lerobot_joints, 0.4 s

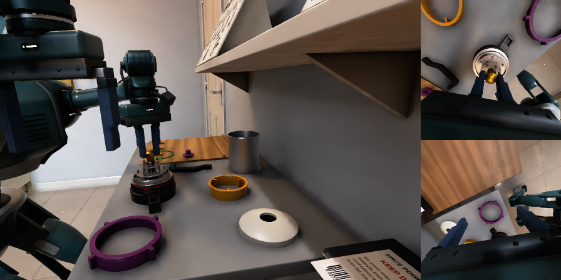R joints 152 77 -119 109 -67 116 136, 331 -394 219, 0 0 -100, -98 21 0, 110. L joints 97 -6 -79 77 -85 102 -156, 400 -113 117, 0 0 -100, -87 -49 0, 25. Torso joints 264. Base. Camera 466 -706 286, 14 96 -25, 99 -16 -4
{"right_j1.pos": 152.3, "right_j2.pos": 77.2, "right_j3.pos": -119.4, "right_j4.pos": 109.0, "right_j5.pos": -66.7, "right_j6.pos": 115.6, "right_j7.pos": 135.7, "right_grip.pos": 100, "left_j1.pos": 97.4, "left_j2.pos": -6.2, "left_j3.pos": -78.9, "left_j4.pos": 77.3, "left_j5.pos": -85.0, "left_j6.pos": 101.8, "left_j7.pos": -156.3, "left_grip.pos": 23, "t1.pos": 264.4, "forward.pos": 0.0, "left.pos": 0.0, "turn_left.pos": 0.0}

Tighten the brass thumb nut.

{"right_j1.pos": 152.2, "right_j2.pos": 77.2, "right_j3.pos": -119.4, "right_j4.pos": 109.0, "right_j5.pos": -66.7, "right_j6.pos": 115.6, "right_j7.pos": 135.6, "right_grip.pos": 100, "left_j1.pos": 97.3, "left_j2.pos": -6.2, "left_j3.pos": -78.9, "left_j4.pos": 77.2, "left_j5.pos": -85.1, "left_j6.pos": 101.8, "left_j7.pos": -157.9, "left_grip.pos": 36, "t1.pos": 264.3, "forward.pos": 0.0, "left.pos": 0.0, "turn_left.pos": 0.0}
